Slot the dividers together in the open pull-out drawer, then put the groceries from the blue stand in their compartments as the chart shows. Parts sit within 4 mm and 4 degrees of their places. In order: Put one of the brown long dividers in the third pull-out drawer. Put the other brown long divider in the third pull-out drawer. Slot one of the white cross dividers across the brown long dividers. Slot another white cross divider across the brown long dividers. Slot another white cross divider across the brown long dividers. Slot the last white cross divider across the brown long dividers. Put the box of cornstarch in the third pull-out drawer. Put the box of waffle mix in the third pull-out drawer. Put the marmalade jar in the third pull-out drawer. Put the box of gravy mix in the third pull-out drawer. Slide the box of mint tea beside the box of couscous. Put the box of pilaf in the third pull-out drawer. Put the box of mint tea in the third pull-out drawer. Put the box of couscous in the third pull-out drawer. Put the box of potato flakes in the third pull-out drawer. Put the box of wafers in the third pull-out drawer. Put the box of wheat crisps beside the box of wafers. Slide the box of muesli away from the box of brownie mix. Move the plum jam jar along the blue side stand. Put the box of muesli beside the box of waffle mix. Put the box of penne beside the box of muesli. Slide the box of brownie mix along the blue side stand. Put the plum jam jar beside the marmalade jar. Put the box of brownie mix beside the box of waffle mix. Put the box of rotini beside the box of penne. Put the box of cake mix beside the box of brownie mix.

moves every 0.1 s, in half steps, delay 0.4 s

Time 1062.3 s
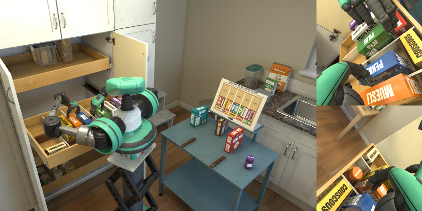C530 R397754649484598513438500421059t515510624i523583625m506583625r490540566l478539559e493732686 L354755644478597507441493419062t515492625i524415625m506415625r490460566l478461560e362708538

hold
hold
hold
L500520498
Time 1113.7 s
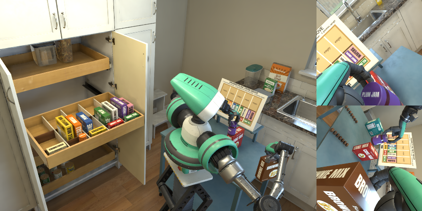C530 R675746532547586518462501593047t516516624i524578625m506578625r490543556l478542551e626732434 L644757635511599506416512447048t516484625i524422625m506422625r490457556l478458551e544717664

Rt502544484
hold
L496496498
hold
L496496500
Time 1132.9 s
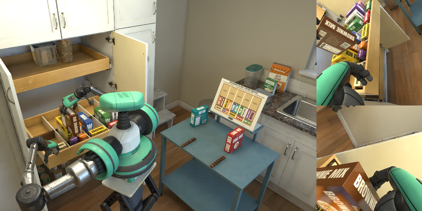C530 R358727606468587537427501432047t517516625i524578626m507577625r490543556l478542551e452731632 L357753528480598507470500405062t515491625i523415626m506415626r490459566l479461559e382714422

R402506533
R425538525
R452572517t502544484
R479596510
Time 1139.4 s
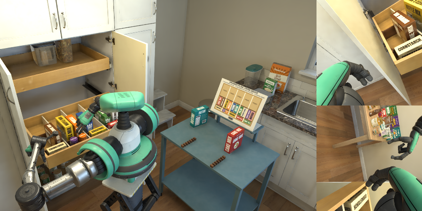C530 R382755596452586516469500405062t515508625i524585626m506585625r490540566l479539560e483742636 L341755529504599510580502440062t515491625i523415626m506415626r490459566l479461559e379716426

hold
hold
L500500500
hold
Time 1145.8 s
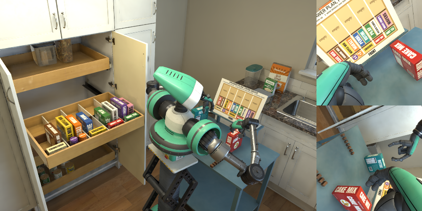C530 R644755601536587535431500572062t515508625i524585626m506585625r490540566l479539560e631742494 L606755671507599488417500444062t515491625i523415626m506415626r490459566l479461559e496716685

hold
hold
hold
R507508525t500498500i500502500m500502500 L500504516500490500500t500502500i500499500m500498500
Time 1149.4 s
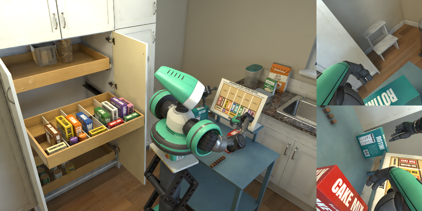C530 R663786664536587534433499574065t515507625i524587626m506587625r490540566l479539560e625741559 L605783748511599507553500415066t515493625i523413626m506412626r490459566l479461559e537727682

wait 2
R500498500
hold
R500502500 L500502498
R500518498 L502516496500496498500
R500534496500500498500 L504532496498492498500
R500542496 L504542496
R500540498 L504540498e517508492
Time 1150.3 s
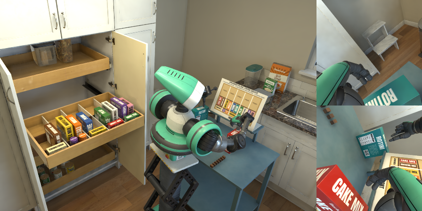C530 R664786664536587534433499574065t515507625i524587626m506587625r490540566l479539560e626741559 L605784748511599508552501415066t515493625i523413626m506412626r490459566l479461559e537727682

R500536500 L500536500
R498532500 L500528500
R498518500 L500518498
R500506500
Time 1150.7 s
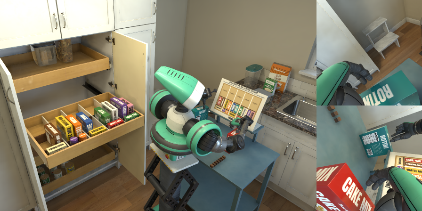C530 R664793663537586534433500574065t515507625i524587626m506587625r490540566l479539560e624743559 L605790748512599507555499417066t515493625i523413626m506412626r490459566l479461559e539729680

L498500500
hold
Rt500502500i500498500m500497500 Lt500498500i500502500m500503500
Rt500504500i500496500m500495500 Lt500496500i500504500m500505500
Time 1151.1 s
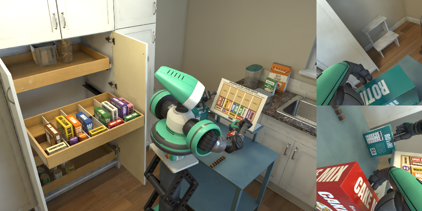C530 R663798663537587534433500574065t515507625i524587626m506587625r490540566l479539560e623744560 L606795748512599507555499417066t515493625i523413626m506412626r490459566l479461559e541731679

Li500504500m500505500
Rt500503500i500496500m500495500 Lt500496500i500504500m500505500
Rt500503500i500495500m500495500 Lt500496500i500505500m500505500
Rt500503500m500495500 Li500505500m500506500
Rt500504500i500495500m501500500 Lt500496500i500505500m500501500
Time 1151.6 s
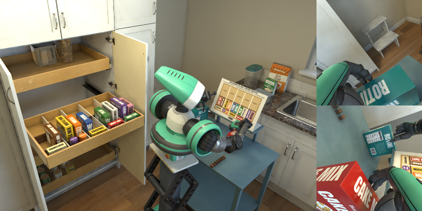C530 R664798663537586534433500574062t515508625i524585626m506584625r490540566l479539560e623744561 L605795748512599507555499417062t515492625i523415626m506415626r490459566l479461559e541731679

Rt500499500i500495500 Lt500500499i500501500m500501500
R500500498t500506499i499496499m500496499 Lt501484498i500507499m500508498r500500498l500499499
Rt502524496i499488498m499487497r500500498l500501498 Lt502468493i499515497m500517495r500500497l501499498
Rt503540489i498481496m499480494r500500497l501500497 Lt504457486i498522495m499522492l501500497
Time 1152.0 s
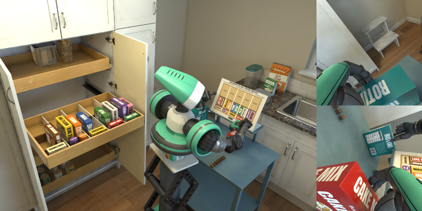C530 R664798664537586534433500574053t515512625i524580626m506579625r490540566l479539560e623744561 L605795748512599507555499417052t515488625i523421626m506421626r490459566l479461559e541731679

Rt504543486i498478495m499479493l501500497 Lt504458487r500500497l501500497
Rt504543485i498476494m499477492r500500497l501501497 Lt504457485i498524494m499524492r500500497
Rr500500497l501500497 Lr500500497l500500498
Rl500500498 Lr500500497l500500498
Rr499500497l500500498
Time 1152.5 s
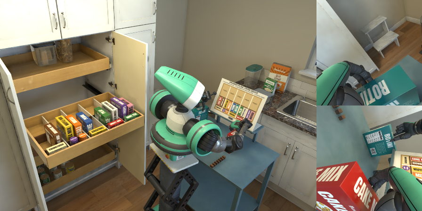C530 R664798663537586534433500574048t515515624i524578625m506578625r490540564l479539558e623744560 L605796748512599507555499417047t515484624i524422625m506422625r490459564l479461557e541731679

Lr500499497l500499498
Rr500501497l500501498
hold
Lr499499498l500499499
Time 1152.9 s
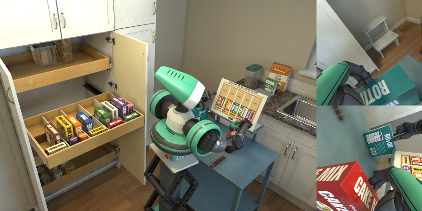C530 R664798663537587534433500574047t515516624i524578625m506578625r491540560l479539554e623744560 L606795748512599507555499417047t515484624i524422625m506422625r490460560l479461554e541731679

R498496498r499501499l500501499 L500494498
R496482496 L500476498
R493464491 L500452500
R493434493r500502499l500501499 L498424500
R495410493 L498402496
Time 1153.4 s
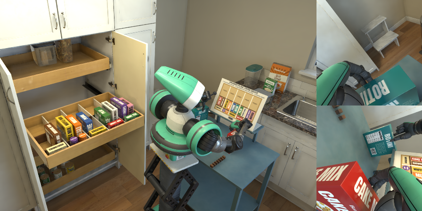C530 R664798663537587534433500574047t515516624i524577625m506578625r490541557l479540552e623744560 L606795748512599507555499417047t515484624i524422625m506422625r490458557l478459552e541731679

R496394498 L498392498
R496394498 L500392498
R496396498e523462497 L500394498e497456508
R498396498 L500394498e501452508
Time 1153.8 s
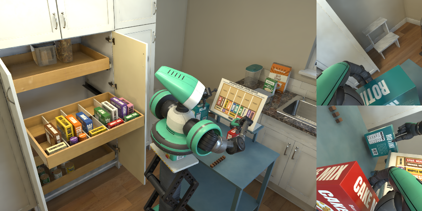C530 R663790663537587534433500574047t516516624i524577625m506577625r490542556l478542551e625745557 L606785748512599507555499417047t515484624i524423625m506423625r490458556l478459551e539728681

R498394496 L498392500
R496394496 L498394496
R497392494500500498500 L497404488500506500500
R495400487 L499422478500516500500
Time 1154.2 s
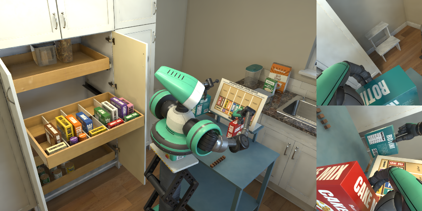C530 R663769662537586534433500574047t516516624i524577625m506577625r490543556l478542551e629739555 L606764748512599507555499417047t515484624i524423625m506423625r490458556l478459551e537721683

R493428453500502500500 L498452468500526500500
R494460417500506500500t502542485 L497478459500534500500
R495486391500508500500 L497494453500538500500
R491494384500508500500 L498496449500540500500
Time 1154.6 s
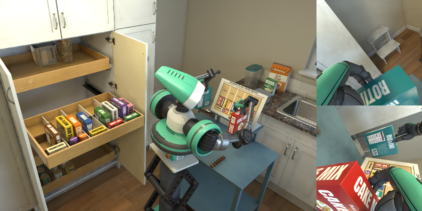C530 R663748662538586534433500574047t516516624i524577625m506577625r490543556l478542551e632730556 L606744747512599507553499415047t515484624i524423625m506423625r490458556l478459551e537712684

R491496384500506500500e516530397 L498494451500540500500
R489498388498506500500e510522396 L495494453500538500500
R489498388498506502500 L495494453500538500500
R489500388498506502500 L497498453498538500500
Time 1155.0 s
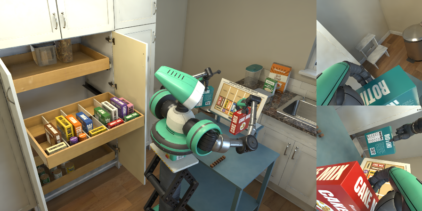C530 R661741646539586533436500577047t515516624i524577625m506577625r490543556l478542551e637732545 L605741739513599504531500405047t515484624i524423625m506423625r490458556l478459551e528712687

R489498388500506502500 L497496453498540500500
R489498386500508502500 L497494453500538498500
R491498386498508500500 L497494453500538500500
R489496386498508500500 L497494453498538500500
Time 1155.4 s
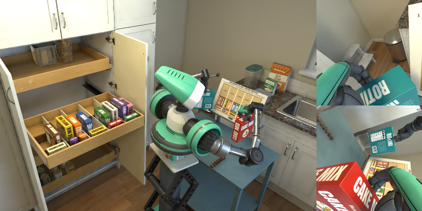C530 R659741623540586531439500580047t515516624i524577625m506577625r490543556l478542551e639738524 L605740729514599501504500400047t515484624i524423625m506423625r490458556l478459551e517713688

R489498390498506502500 L497494455498540500500
R490498396500506502500 L497496455500540500500
R492498414 L497496455500538500500
R493498437498504500500 L497496455500538498500
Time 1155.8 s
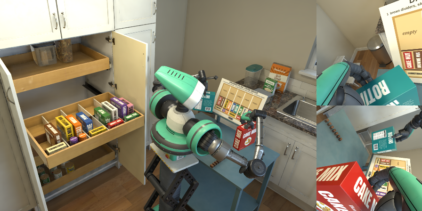C530 R657740601542586529444500583047t515516624i524577625m506577625r490543556l478542551e635739502 L605740720513599497477500403047t515484624i524423625m506423625r490458556l478459551e509714688

R496498465 L499496456498538498500
L499496456498538500500
L499496458500538500500
L499496456500538500500e482492496
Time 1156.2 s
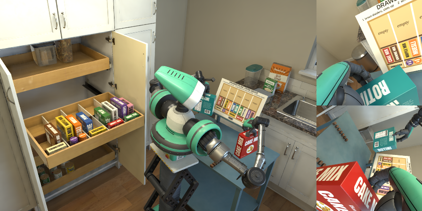C530 R655740581542586528446499584047t515516624i524577625m506577625r490543556l478542551e627735481 L604740710512599493451500413047t515484624i524423625m506423625r490458556l478459551e503713687

Rt502543485 L497496455500538500500e484492496
L497494453498538500500e486490498
Re502498498 L497498453498540500500
L499494454500540500500
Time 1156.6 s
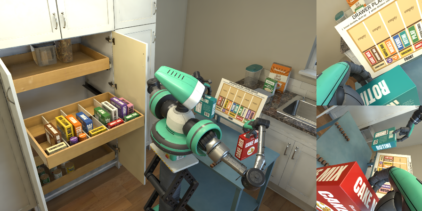C530 R655740579543586527447500585047t515516624i524577625m506577625r490543556l478542551e625733476 L604740701510599490429500430047t515484624i524423625m506423625r490458556l478459551e498713687

L499492456500538498500
L497498455500538500500
L497498455498538500500
L499496454498538500500
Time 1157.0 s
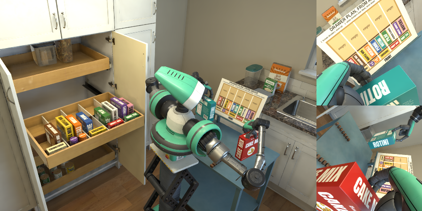C530 R655740579543587526447500585047t514516624i524577625m506577625r490543556l478542551e625733476 L603740692506599487412499452047t515484624i524423625m506423625r490458556l478459551e495711686

L499494454500538500500
L499496454500538500500
L499496454500538500500
L499496454498538500500
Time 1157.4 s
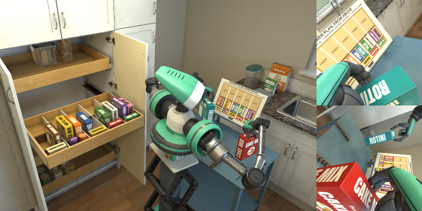C530 R655740579543586527447500585047t514516624i524577625m506577625r490543556l478542551e625732476 L603740683503599486403500477047t515484624i524423625m506423625r490458556l478459551e494711686

L497496455498538500500
L499496458500536500500
L498496466500530500500
L499496474500522500500
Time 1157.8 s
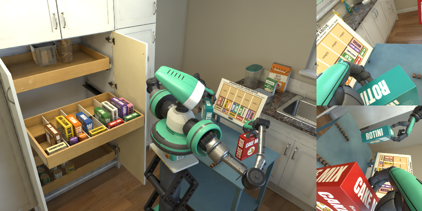C530 R655740579543586527447500585047t514516624i524577625m506577625r490543556l478542551e625732476 L603740673499599486400500505047t515484624i524423625m506423625r490458556l478459551e496711686

L498496486
L499496494500504500500
hold
hold
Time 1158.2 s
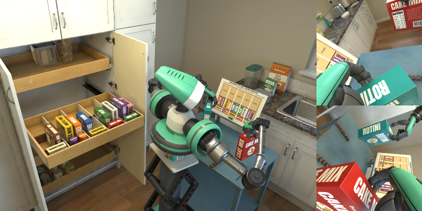C530 R655740579543586527447500585047t514516624i524577625m506577625r490543556l478542551e625732476 L602739665496599487404500528047t515484624i524423625m506423625r490458556l478459551e500713687

L498498500
hold
L498498498
R496496498
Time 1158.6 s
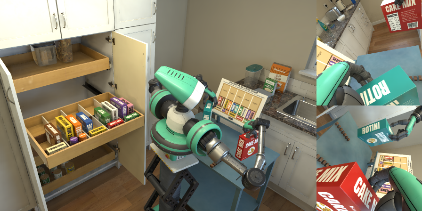C530 R655740579543586527447500585047t514516624i524577625m506577625r490543556l478542551e625732476 L602739664495599487405500531047t515484624i524423625m506423625r490458556l478459551e501713687

hold
hold
hold
B499501502
B498502508
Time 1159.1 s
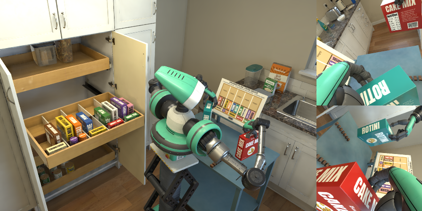C530 R655740579543586527447500585047t514516624i524577625m506577625r490543556l478542551e624732476 L602740664495599487405500531047t515484624i524423625m506423625r490458556l478459551e501713687

L498496500 B495505517
B492508527
Lm500523493r500499499l500499499 B488511536
B486512545
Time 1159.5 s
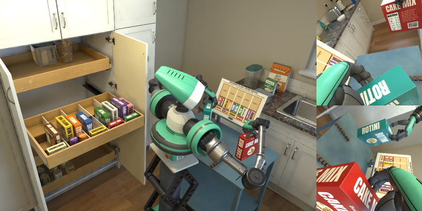C530 R655740579543586527447500585047t514516624i524577625m506577625r490543556l478542551e624732476 L602740664495599487405499531047t515484624i524423625m506423625r490458556l478459551e501713687

B483514554
L496496498 B481517562
B479519568
B477520573
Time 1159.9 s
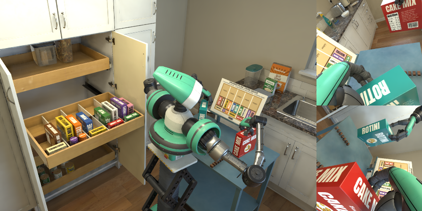C530 R648740590540587530440500580047t514516624i524577625m506577625r490543556l478542551e627732486 L589740670496599486403499523047t515484624i524423625m506423625r490458556l478458551e482713684

B475521578
B474522582
B473522585
Rt504543486i497475494m500477493 B473523587
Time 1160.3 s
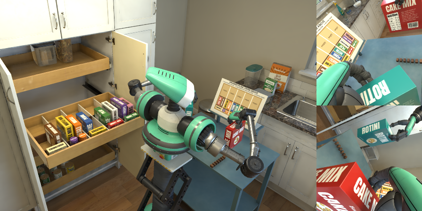C530 R634740607535587536429500570047t514516624i524577625m506577625r490543556l478542551e629732500 L563740678498599486400499508047t515484624i524423625m506423626r490457555l478458550e459713676

B473523587
B473523586
B473522584
B474522581
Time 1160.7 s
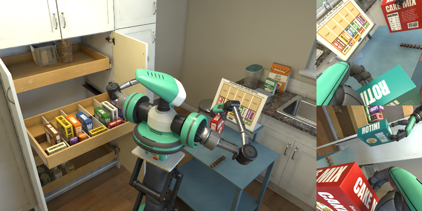C530 R608740630526587543414500552047t514516624i524577625m506577625r490543556l478542551e628732524 L523740682502599486401500485047t515484624i524423625m506423626r490457555l478458550e422713656

B475521577
B477520572
B480517566
B482516559
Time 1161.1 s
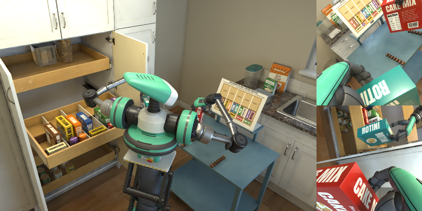C530 R576740646515587548404500529047t514515624i523576625m506577625r490543556l478542551e621732549 L481740676505599487408500461047t515484624i524423625m506423626r490457555l478458550e389713627

B484514552
B487512543
B490509534
B492507525
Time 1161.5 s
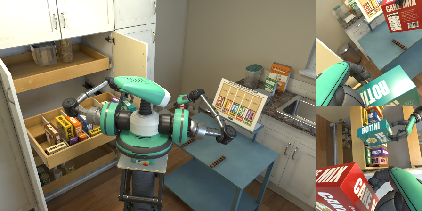C530 R546740653505586550400500509047t514515624i523576625m506577625r490543556l478542551e611732567 L447740663508599488418500443047t515484624i524423625m506423626r490457555l478458550e368713596

B495504515
hold
hold
hold
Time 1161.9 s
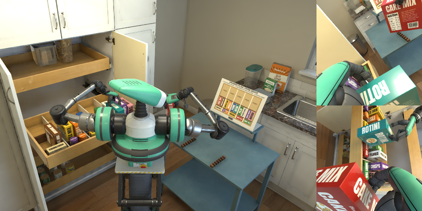C530 R528740654498586550400500496047t514515624i523576625m506577625r490543556l478542551e603732578 L428740651509599489426500433047t515484624i524423625m506423626r490457555l478458550e358713575

hold
hold
hold
hold
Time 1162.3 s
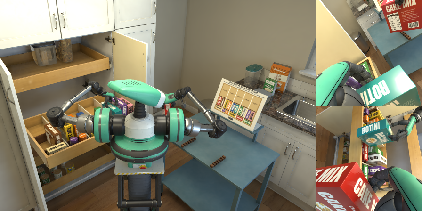C530 R524740654497586550400500493047t514515624i523576625m506577625r490543556l478542551e601732580 L424740649509599490428500431047t515484624i524423625m506423626r490457555l478458550e356713570

hold
hold
L473496493500502500500
L443498487500504500500
